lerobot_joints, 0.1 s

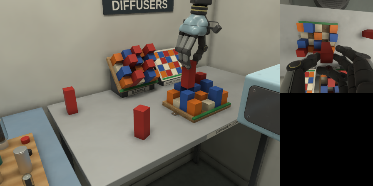R joints 9 26 -5 125 14 27 -116, 587 -101 1071, 7 6 -100, -1 100 6, 35, tips 0 -29 175, 30 37 178, 0 29 179, -30 -17 149. Torso joints 655. Base. Camera 22 512 1286, 77 -50 -40, -55 -83 -2
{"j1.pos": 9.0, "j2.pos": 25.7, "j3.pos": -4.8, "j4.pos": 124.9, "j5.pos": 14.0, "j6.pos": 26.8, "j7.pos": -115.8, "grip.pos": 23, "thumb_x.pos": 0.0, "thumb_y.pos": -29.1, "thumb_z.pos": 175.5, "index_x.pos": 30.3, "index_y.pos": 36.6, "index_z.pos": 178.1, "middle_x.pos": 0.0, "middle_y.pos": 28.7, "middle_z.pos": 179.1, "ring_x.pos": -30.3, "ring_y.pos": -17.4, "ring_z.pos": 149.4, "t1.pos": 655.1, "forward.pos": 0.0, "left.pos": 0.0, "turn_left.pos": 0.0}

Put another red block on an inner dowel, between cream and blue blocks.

{"j1.pos": 9.1, "j2.pos": 26.0, "j3.pos": -4.8, "j4.pos": 124.4, "j5.pos": 14.0, "j6.pos": 27.5, "j7.pos": -115.8, "grip.pos": 13, "thumb_x.pos": 0.0, "thumb_y.pos": -18.6, "thumb_z.pos": 172.3, "index_x.pos": 30.3, "index_y.pos": 36.1, "index_z.pos": 177.6, "middle_x.pos": 0.0, "middle_y.pos": 14.9, "middle_z.pos": 175.1, "ring_x.pos": -30.3, "ring_y.pos": -17.6, "ring_z.pos": 148.8, "t1.pos": 655.1, "forward.pos": 0.0, "left.pos": 0.0, "turn_left.pos": 0.0}
